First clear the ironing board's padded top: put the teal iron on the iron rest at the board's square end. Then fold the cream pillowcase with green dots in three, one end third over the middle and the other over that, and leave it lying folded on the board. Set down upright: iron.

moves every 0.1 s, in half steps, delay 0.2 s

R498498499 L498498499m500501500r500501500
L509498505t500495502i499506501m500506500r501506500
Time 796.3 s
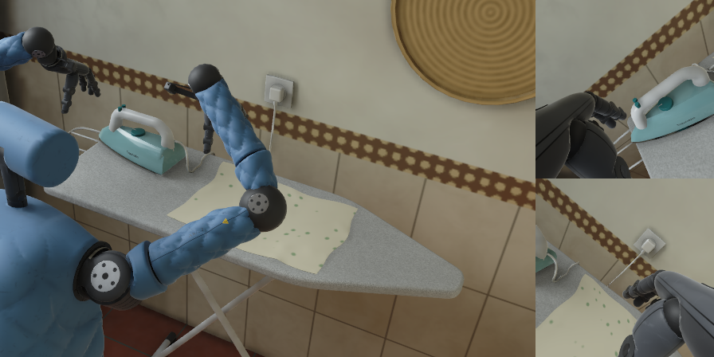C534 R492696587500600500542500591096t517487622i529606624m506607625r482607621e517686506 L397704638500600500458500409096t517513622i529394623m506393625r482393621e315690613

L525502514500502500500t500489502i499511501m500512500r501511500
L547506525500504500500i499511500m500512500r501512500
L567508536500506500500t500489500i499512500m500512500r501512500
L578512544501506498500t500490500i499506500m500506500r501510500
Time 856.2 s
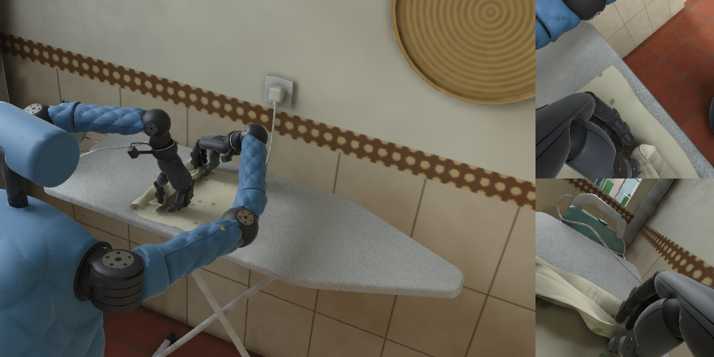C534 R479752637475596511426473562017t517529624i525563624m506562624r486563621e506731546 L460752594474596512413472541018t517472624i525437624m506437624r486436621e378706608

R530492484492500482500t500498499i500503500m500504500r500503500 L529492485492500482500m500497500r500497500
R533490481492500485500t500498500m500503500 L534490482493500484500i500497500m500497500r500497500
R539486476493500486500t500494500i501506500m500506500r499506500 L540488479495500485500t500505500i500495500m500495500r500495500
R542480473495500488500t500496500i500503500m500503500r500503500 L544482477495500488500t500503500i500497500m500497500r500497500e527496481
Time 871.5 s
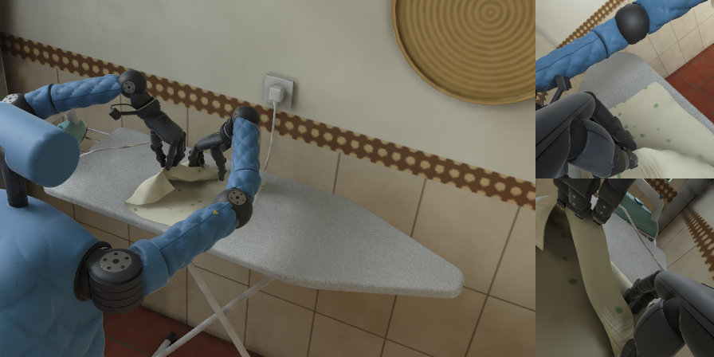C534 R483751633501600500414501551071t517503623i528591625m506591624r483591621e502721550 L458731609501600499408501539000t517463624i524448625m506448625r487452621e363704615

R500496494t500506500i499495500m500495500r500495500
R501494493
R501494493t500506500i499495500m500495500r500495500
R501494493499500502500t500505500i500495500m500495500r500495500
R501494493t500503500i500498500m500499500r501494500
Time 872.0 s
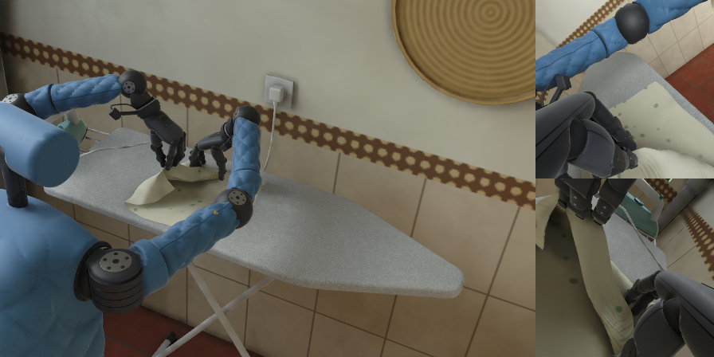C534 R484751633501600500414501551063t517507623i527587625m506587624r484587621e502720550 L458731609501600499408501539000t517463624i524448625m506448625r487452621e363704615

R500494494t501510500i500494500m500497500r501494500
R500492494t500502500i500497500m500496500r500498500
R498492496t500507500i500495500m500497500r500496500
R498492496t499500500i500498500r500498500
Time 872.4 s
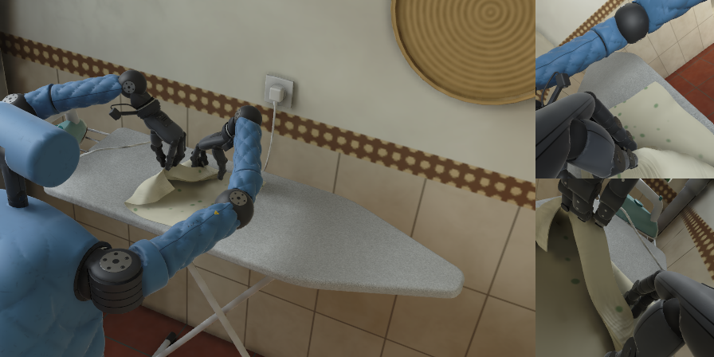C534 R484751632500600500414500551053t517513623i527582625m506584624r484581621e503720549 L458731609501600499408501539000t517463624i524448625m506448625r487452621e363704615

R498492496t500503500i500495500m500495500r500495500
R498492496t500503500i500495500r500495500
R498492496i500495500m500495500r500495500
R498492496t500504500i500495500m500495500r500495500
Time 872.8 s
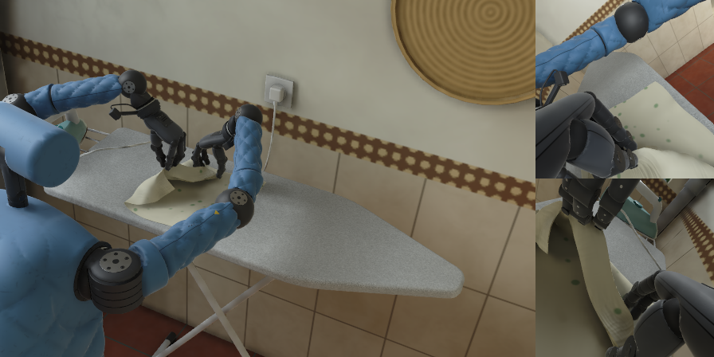C534 R485749632500600500414500551045t517517624i526577625m506580625r485577621e503720549 L458731609501600499408501539000t517463624i524448625m506448625r487452621e363704615

R497492497t500504500i500495500m500495500r500495500
R497492497t500504500i500495500m500495500r500496500
R497492497t500504500i500495500m500495500r500495500
Rt500504500i500496500m500495500
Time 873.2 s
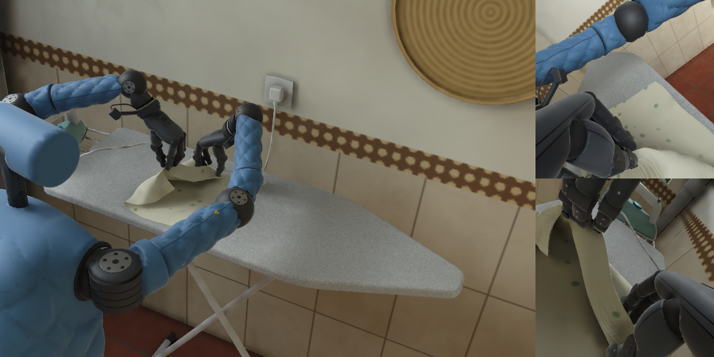C534 R485748632500600500414500551033t517522624i526571625m506573624r485570621e503719549 L458731609501600499408501539000t517463624i524448625m506448625r487452621e363704615

R497494497t500504500i500495500m500495500r500495500
R497494497t500504500m500495500
R497492497t500504500i500495500m500495500r500495500
Rt500505500m500495500
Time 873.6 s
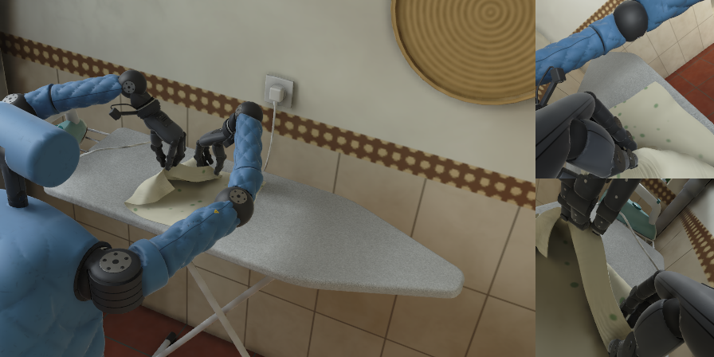C534 R485747632500600499414500551023t517526624i525565625m506566625r486565621e503719549 L458731609501600499408501539000t517463624i524448625m506448625r487452621e363704615

Rt500505500i500495500m500495500r500495500
R496496499t500505500m500496500
Rt500505500i500495500m500495500r500495500
R494496498t500505500i499494500m500495500r501494500
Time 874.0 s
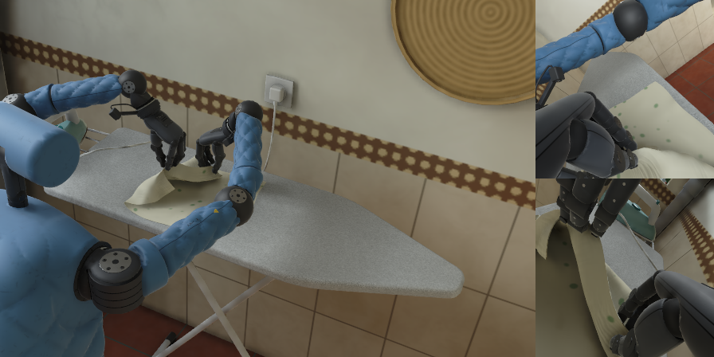C534 R485747632500600500414500551011t517532624i525560625m506560625r486560621e502718549 L458731609501600499408501539000t517463624i524448625m506448625r487452621e363704615

Rt500505500i499494500m500495500r501494500
R497496497t500505500i499494499m500495500r501494500
Rt500506500i499494499m500494500r500495499
Rt500508499m500494499
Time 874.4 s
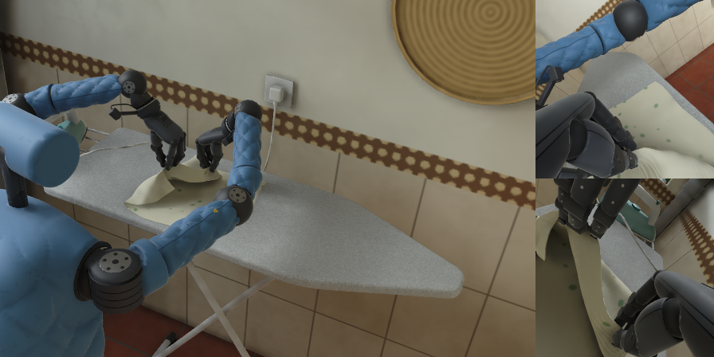C534 R484747632500600499414500551000t517537624i524554625m506554625r487553621e502718550 L458731609501600499408501539000t517463624i524448625m506448625r487452621e363704615

Rt501514496i499491497m500496498
Rt503525490i499484494m500492496r500499500
Rt504534484i498478490m500490494
hold
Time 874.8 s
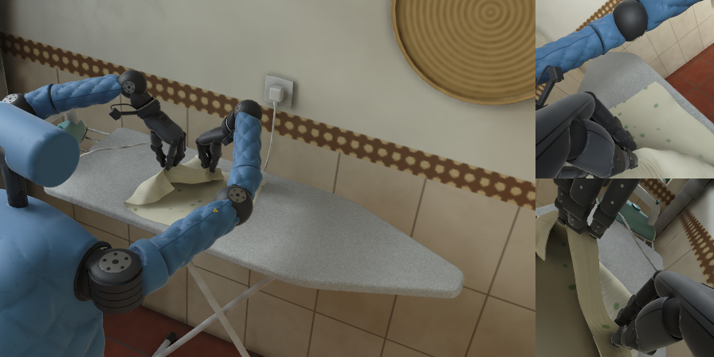C534 R484746632500600499414500551000t517538625i524553626m506551626r487548621e502718550 L458731609501600499408501539000t517463624i524448625m506448625r487452621e363704615

hold
hold
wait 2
R489482504503500505500 L491490498503500505500
R478464510506500511500 L484484500505500512500
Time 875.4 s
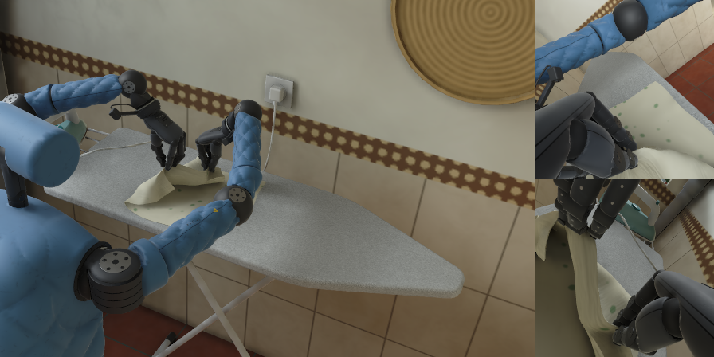C534 R484746632500600499414500551000t516539624i524552625m506550625r487547621e502718550 L458731609501600499408501539000t517463624i524448625m506448625r487452621e363704615

R467446517508500515500 L480478501508500518500
R459436523510502519500t505532485 L476476503510500519500
R451438526510502522500 L469476505510500519500
R444446528510500522500 L464480508510500522500
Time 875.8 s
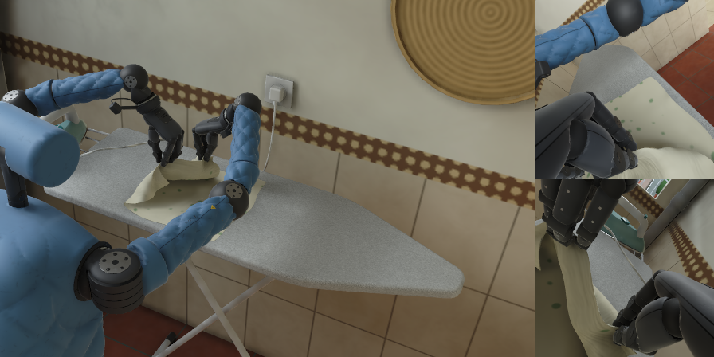C534 R479738636491600504415490551000t516540624i524552625m506550625r487547621e500716552 L455728610491599504408490538000t517463624i524448625m506448625r487452621e365700613

R436458532510500522500 L458484509510502522500
R430468535511500520500 L454486511510500522500
R429476534510500519500 L450488515510500522500
R431478531510500519500 L451490514509500521500e491486495
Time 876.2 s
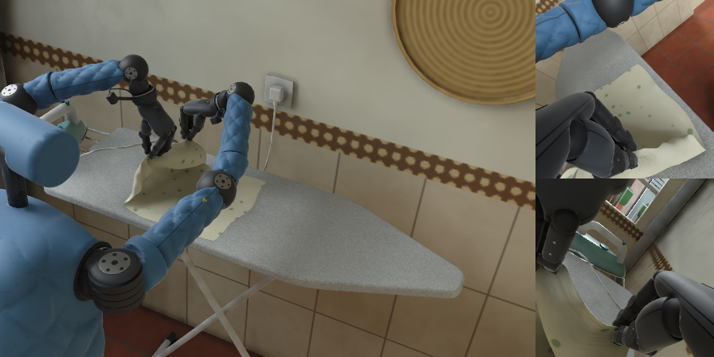C534 R466728643475596512418472550000t516540624i524552625m506550625r487547621e492713557 L446724612475596512411473538000t517463624i524448625m506448625r487452621e366694611

R448484524507500516500 L460492510507500516500e494484495
R464488514505500510500 L474494506505500510500
R482492503 L487496502503500505500
R493496496502502501500
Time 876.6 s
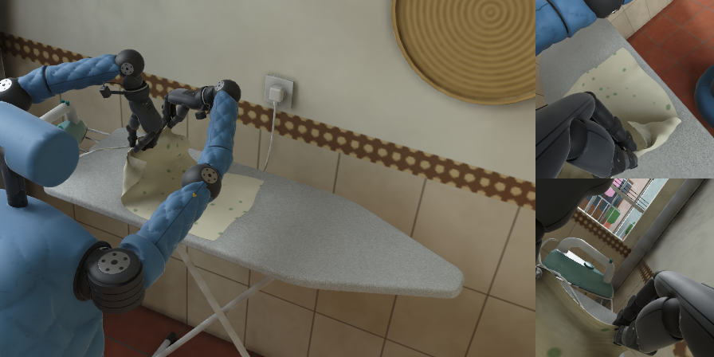C534 R453724651463591517422459548000t516540624i524552625m506550625r487547621e483713562 L437723616463591517416459535000t517463624i524448625m506448625r487452621e363690610

L498498496
hold
hold
L498498499
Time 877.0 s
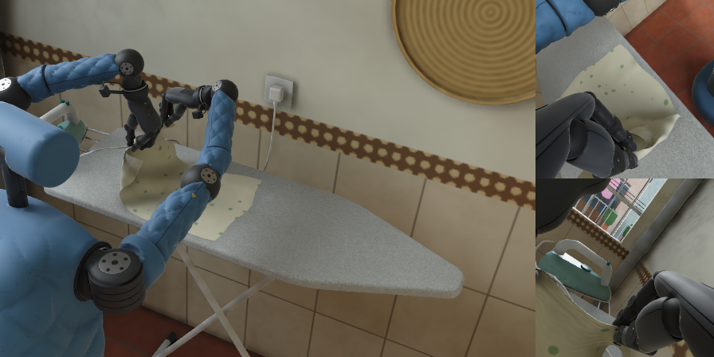C534 R452723651462591518423458548000t516540624i524552625m506550625r487547621e483713562 L436723616461590518417457535000t517463624i524448625m506448625r487452621e363689610

R498498493
hold
R498498493
hold
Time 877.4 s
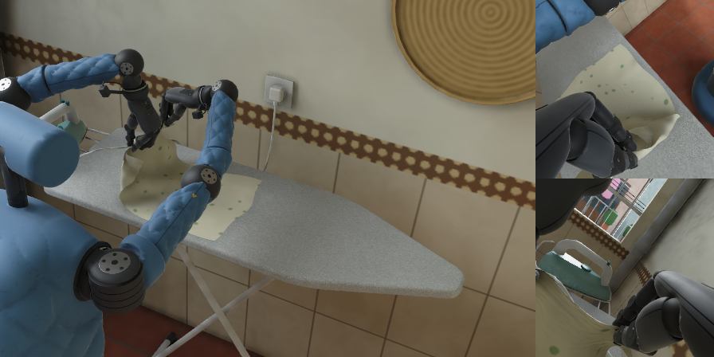C534 R452723651462591518423458548000t516540624i524552625m506550625r487547621e483714562 L436723616461590518417457535000t517463624i524448625m506448625r487452621e363690610

R498498493
hold
hold
hold
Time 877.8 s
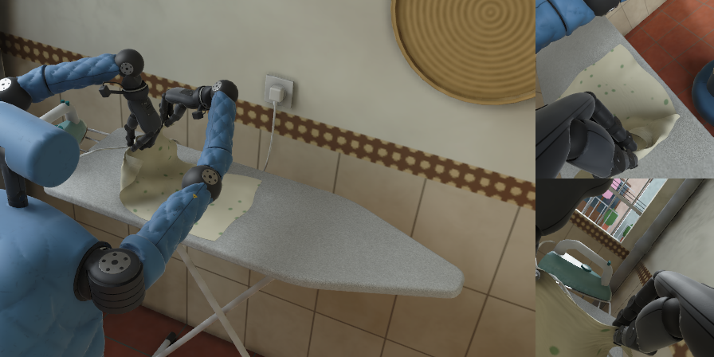C534 R452723651462591518423458548000t516540624i524552625m506550625r487547621e483714562 L436723616461590518417457535000t517463624i524448625m506448625r487452621e363690610

hold
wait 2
R510500482e519500493 L510500485
R523502467500498503500 L523502470
R536506455 L533506455500500503500
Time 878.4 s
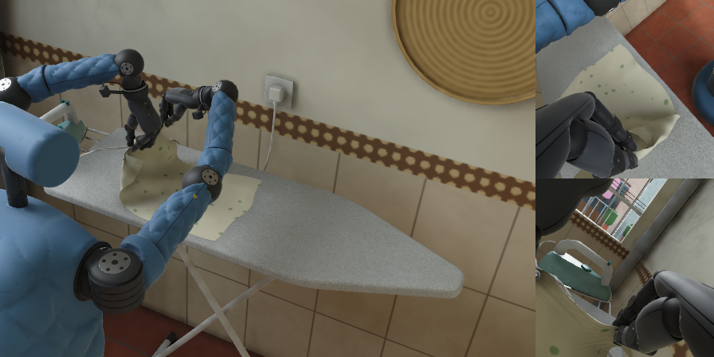C534 R452723651462591518423458548000t516540624i524552625m506550625r487547621e484714562 L436723616461590518417457535000t517463624i524448625m506448625r487452621e363690610

R540510447 L537510448
R538514443502500501500 L537516445
R534516442 L534520442502500501500
R528522443 L528522443
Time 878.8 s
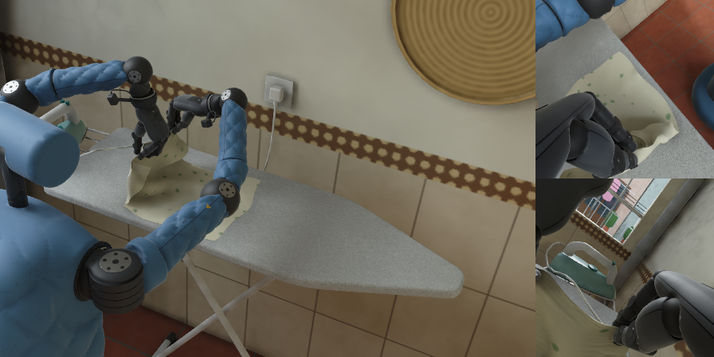C534 R459725643461590518423457547000t516540624i524552625m506550625r487547621e496719554 L443725608460590518417456535000t517463624i524448625m506448625r487452621e369690607

R525524443499498502500 L524526444502500501500e529506485
R520526449 L519528450502500501500e527506487
R517526456500500503500 L515528458500500503500e526510488
R512522465 L510526467
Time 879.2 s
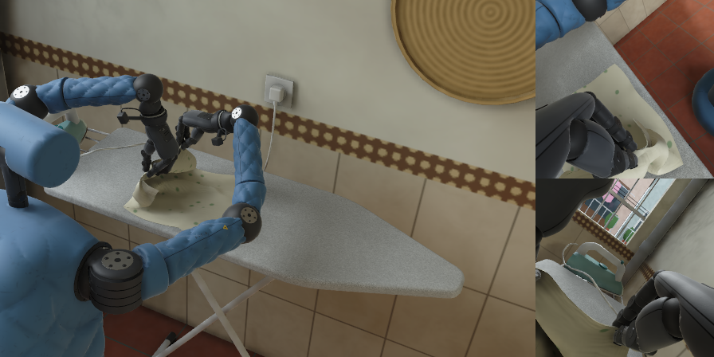C534 R466730630460590519423456547000t516540624i524552625m506550625r487547621e509727543 L450730596459589519418455534000t517463624i524448625m506448625r487452621e376691603

R507516474 L507520474
R500508487 L500508487500500500500
R498500496
L497498500
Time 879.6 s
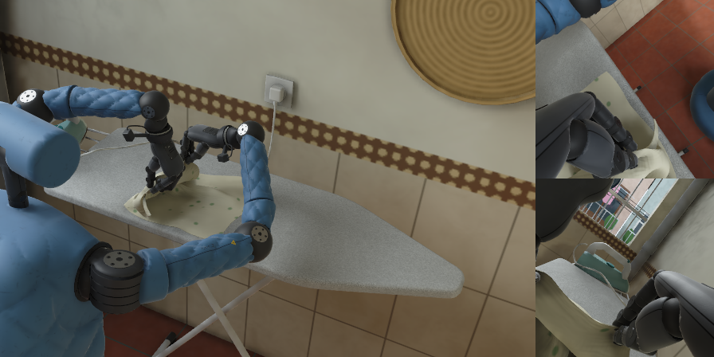C534 R469735623459589519424455547000t516540624i524552625m506550625r487547621e514733535 L453736588458589519418454534000t517463624i524448625m506448625r487452621e379692601

hold
hold
R497498497502500501500
hold
R501496508 L502504504
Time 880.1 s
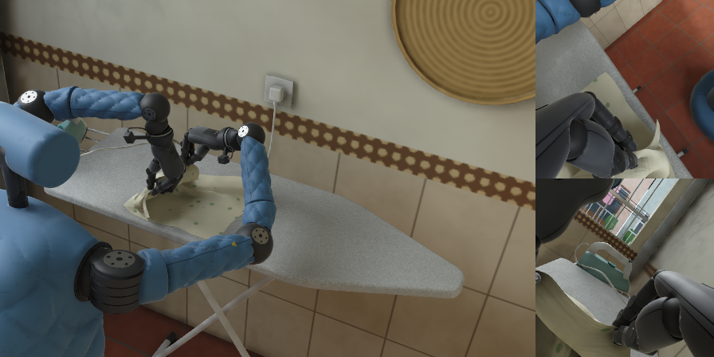C534 R469736622459589519424455547000t516540624i524552625m506550625r487547621e515733535 L453736588458588519418453534000t517463624i524448625m506448625r487452621e380692601

R503492527 L507516514502500501500
R497486540 L510524525
R486478546e464470548 L511526533
R475472547 L506520539501498498500
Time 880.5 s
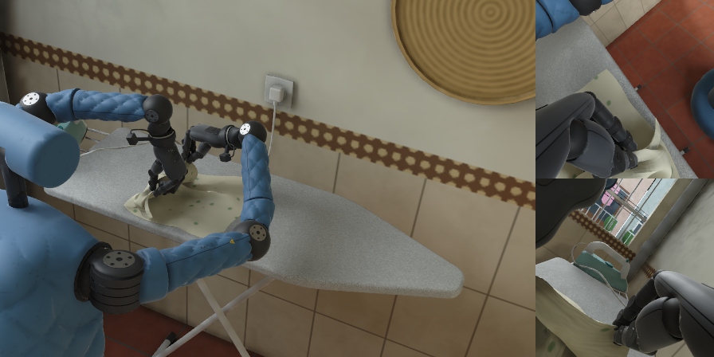C534 R470735626458589519424454546000t516540624i524552625m506550625r487547621e513733537 L454739590457588520419453534000t517463624i524448625m506448625r487452621e381694601

R467468548 L499510544
R464472548 L492502546
R461476548 L486498546
R460484547502500501500 L481494547
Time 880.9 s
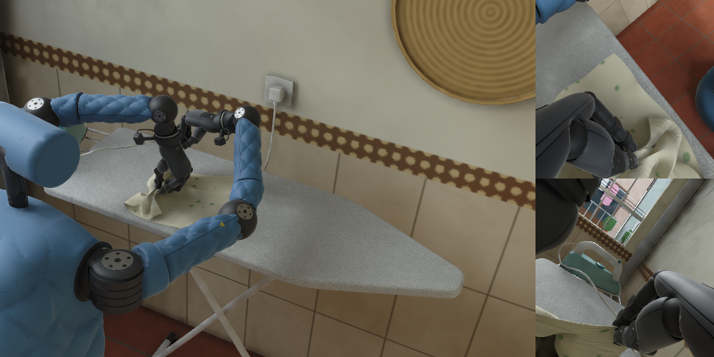C534 R465730637458589519424454546000t516540624i524552625m506550625r487547621e505726547 L456743600457588520418453533000t517463624i524448625m506448625r487452621e382698602

R458488546 L476488543e487500510
R463490540 L476488537e488496508
R472490529502502501500 L478488529
R483496517 L486492517
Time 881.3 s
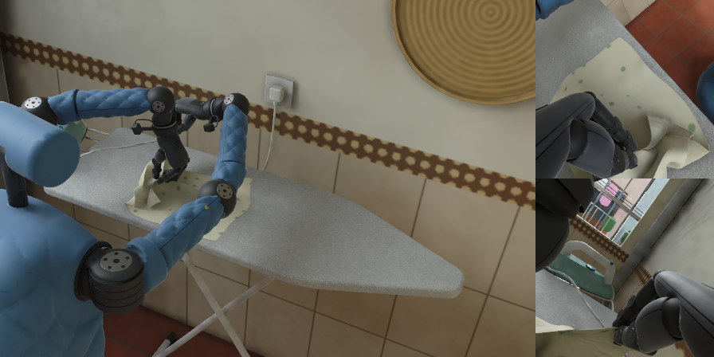C534 R457727648457588519424454546000t516540624i524552625m506550625r487547621e492720557 L453742610457588520418453533000t517463624i524448625m506448625r487452621e380698604

R493496505
hold
L497496495
hold
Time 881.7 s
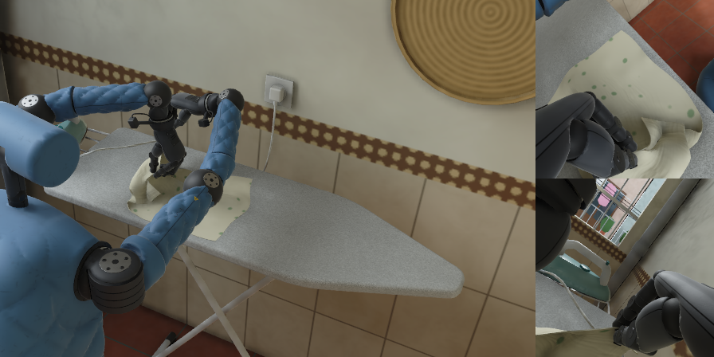C534 R455727652457588520425453546000t516540624i524552625m506550625r487547621e484716562 L451741614457588520418453533000t517463624i524448625m506448625r487452621e378698605

hold
Lt503472488i499516493m500506496r500498500
Lt501491496i500500499m500493499r499491500
Lt500514499i502482500m500479500r498472502
Lt500523500i502477500m500477500r498473500
Lt501525500i502478499m500481499
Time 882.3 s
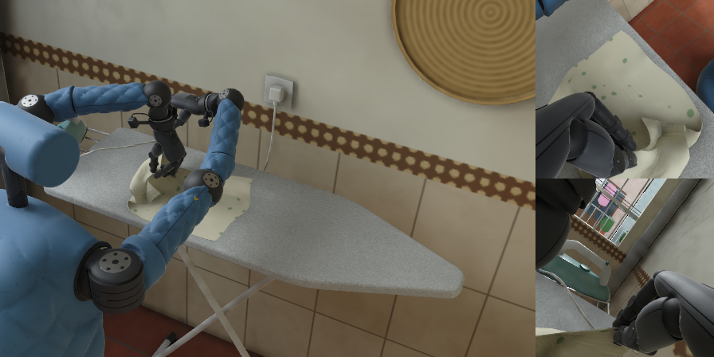C534 R454727652457588520425453546000t516540624i524552625m506550625r487547621e484716562 L451741614457588520418453533001t516461623i524445626m506443625r487446621e378698605

R495498493 Lt500512500m500492499
Li500496499
Li500499500r500499500
hold
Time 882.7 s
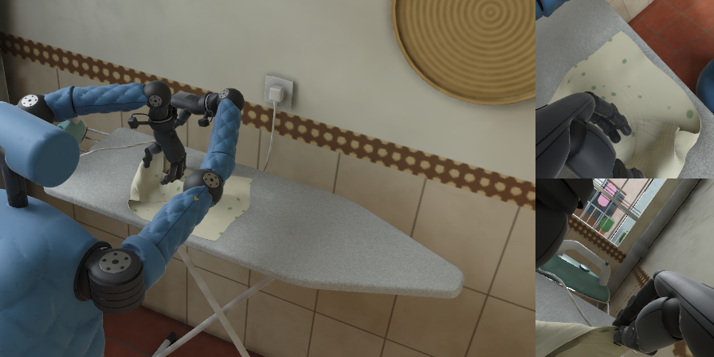C534 R454727652457588520425453546000t516540624i524552625m506550625r487547621e484716562 L451741613457588520418453533046t517485623i526422624m506422624r485423621e378698605

hold
L498496496
L501492493
L503490487
L504490483
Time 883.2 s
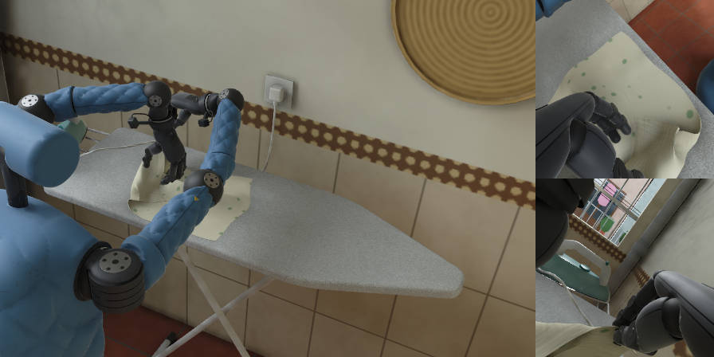C534 R454727652457588520425453546000t516540624i524552625m506550625r487547621e484716562 L451741613457588520418453533047t517485624i526422625m506422624r485422621e378698605

L504490483
L504492483
L503494487
hold
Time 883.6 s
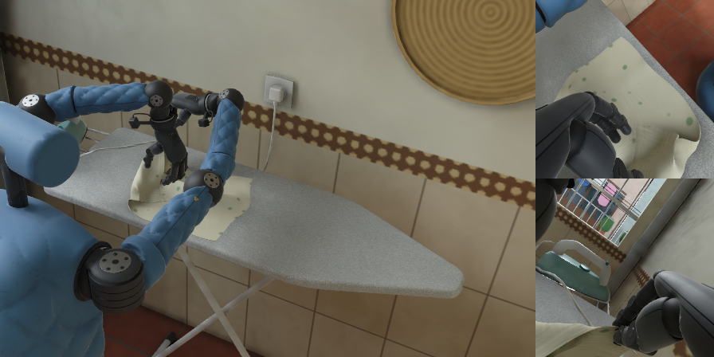C534 R454727652457588520425453546000t516540624i524552625m506550625r487547621e484716562 L452739610457588520418453533046t517485624i526422625m506422624r485422621e379697604

L497496497
hold
hold
L499500502507498498500
L499500507513496498500
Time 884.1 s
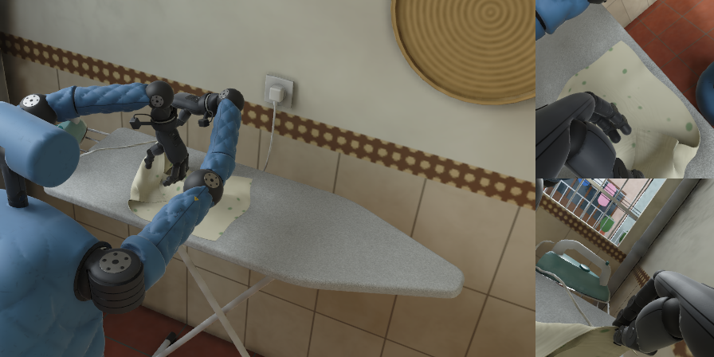C534 R454727652457588520425453546000t516540624i524552625m506550625r487547621e484716562 L453738609457588520418453533046t517485624i526422625m506422624r485422621e380696603

L499500510518494497500
L501502511520494496500
L501504511520494496500
L500504513521494497500
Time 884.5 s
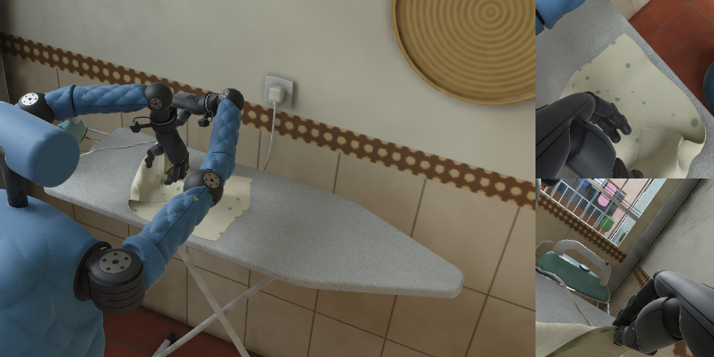C534 R454727652457588520425453546000t516540624i524552625m506550625r487547621e484716562 L453739611458587526417451527046t517485624i526422625m506422624r485422621e379695603

Re492498503 L501502511521494497500e500506503
L501502511520492496500
L500506513520492496500
L500506513520494496500e500508503
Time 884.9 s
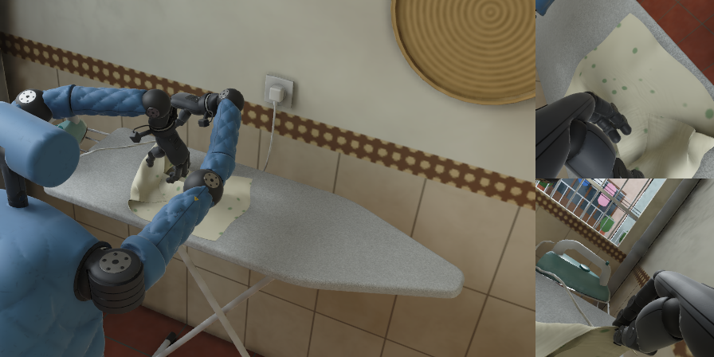C534 R454727652457588520425453546000t516540624i524552625m506550625r487547621e484716562 L454740614459583537414451515046t517485624i526422625m506422624r485422621e378694604

L500510513515496497500e500516506
L498516514513496498500e503522508
L497518513513496498500e506522508
L498516511511496499500e503520505
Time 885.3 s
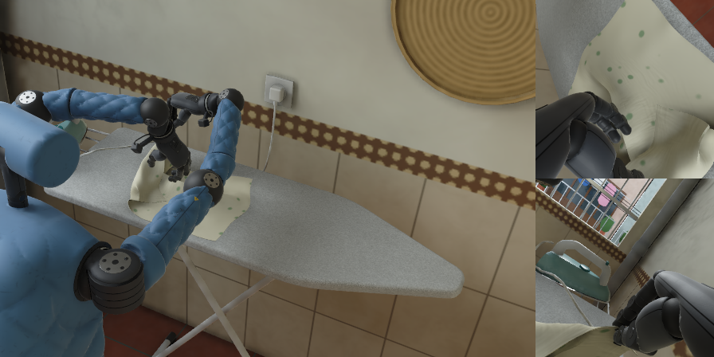C534 R454727652457588520425453546000t516540624i524552625m506550625r487547621e484716562 L454742617459579546412452504046t517485624i526422625m506422624r485422621e377695604

L498506506e503512503
hold
L498498499
hold
